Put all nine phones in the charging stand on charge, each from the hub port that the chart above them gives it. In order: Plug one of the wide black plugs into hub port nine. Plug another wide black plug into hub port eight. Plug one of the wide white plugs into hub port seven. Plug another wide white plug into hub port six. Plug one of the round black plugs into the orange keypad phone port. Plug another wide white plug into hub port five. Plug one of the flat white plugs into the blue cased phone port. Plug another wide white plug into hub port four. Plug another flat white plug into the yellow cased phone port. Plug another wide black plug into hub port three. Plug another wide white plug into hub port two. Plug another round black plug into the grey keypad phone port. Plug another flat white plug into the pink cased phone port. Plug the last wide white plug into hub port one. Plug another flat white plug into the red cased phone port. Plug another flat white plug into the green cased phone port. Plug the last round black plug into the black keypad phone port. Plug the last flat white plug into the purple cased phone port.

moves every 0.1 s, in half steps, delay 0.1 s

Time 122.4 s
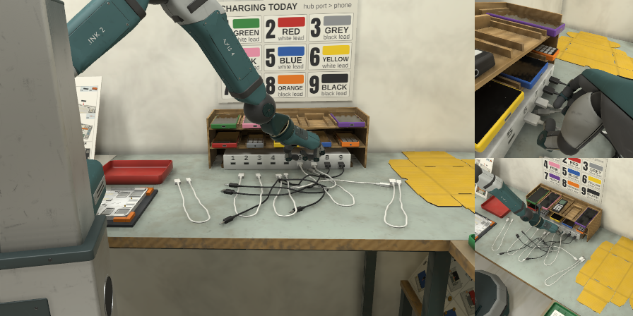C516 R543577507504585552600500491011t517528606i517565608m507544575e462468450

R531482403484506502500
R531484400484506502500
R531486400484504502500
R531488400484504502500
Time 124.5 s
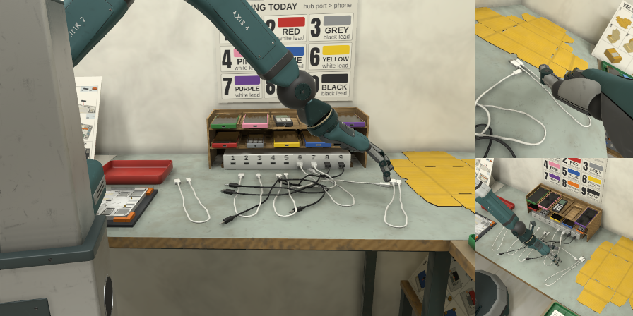C516 R559570457504596527599500485033t569590582i523637603m504639615e463461430

Rt497493506i494479517m499480513
Rt493477514i491446528m499428519
Rt481464514i493419521m501400486
Rt469456503i497430508m503418459
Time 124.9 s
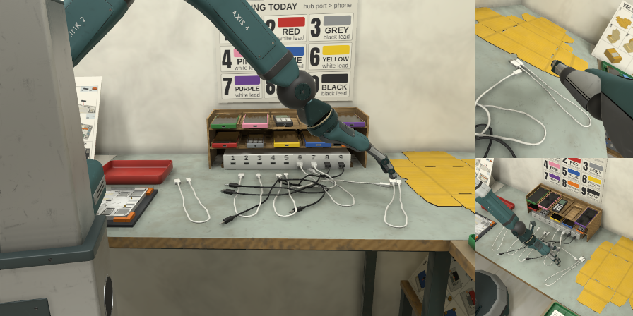C516 R559570457504596527599500485014t559594581i520619618m503625621e463461430

Rt469462495i500459498m502461456
Rt478475493i500488498
Rt489488498i500497499m500498493
Rt497498498i500497499m500500495
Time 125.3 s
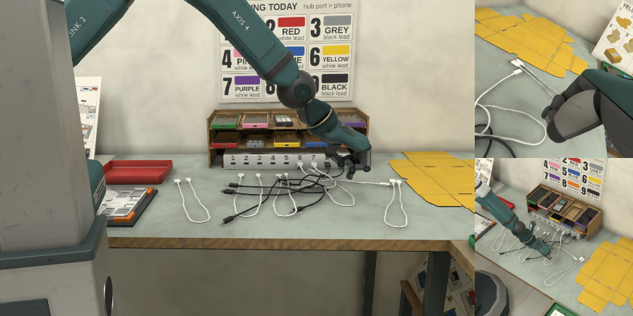C516 R559570457504596527599500485000t526547584i517552626m506544580e463461430

R500510500t498499498i500497499
R499526499
R499544499
R501552499
